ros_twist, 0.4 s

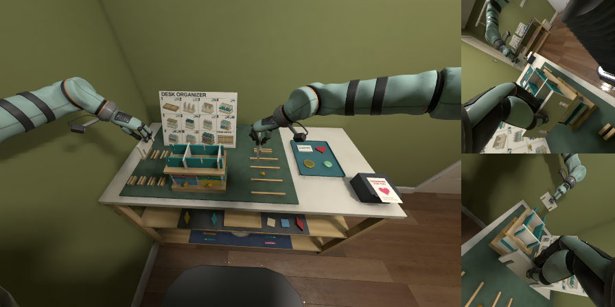R 513 -79 1076, 17 -1 -99, 22 98 3, 1, tips 13 30 105, 18 42 105, 4 46 105. L 512 328 1076, 17 -4 -98, 1 100 -4, 1, tips 12 -33 104, 17 -47 105, 3 -47 105. Base. Camera 110 4 1437, 69 3 -72, 4 -100 0

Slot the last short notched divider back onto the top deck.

right_twist: {linear: {x: 0.008, y: 0.194, z: 0.019}, angular: {x: 0.01, y: -0.01, z: -0.02}}
right_gripper: {position: 0.000}
right_thumb: {thumb_x: 0.000, thumb_y: 0.000, thumb_z: 0.000}
right_index: {index_x: 0.000, index_y: 0.000, index_z: 0.000}
right_middle: {middle_x: 0.000, middle_y: 0.000, middle_z: 0.000}
left_twist: {linear: {x: 0.013, y: -0.052, z: 0.017}, angular: {x: -0.01, y: 0.00, z: 0.00}}
left_gripper: {position: 0.000}
left_thumb: {thumb_x: 0.000, thumb_y: 0.000, thumb_z: 0.000}
left_index: {index_x: 0.000, index_y: 0.000, index_z: 0.000}
left_middle: {middle_x: 0.000, middle_y: 0.000, middle_z: 0.000}
cmd_vel: {linear: {x: 0.000, y: 0.000}, angular: {z: 0.000}}
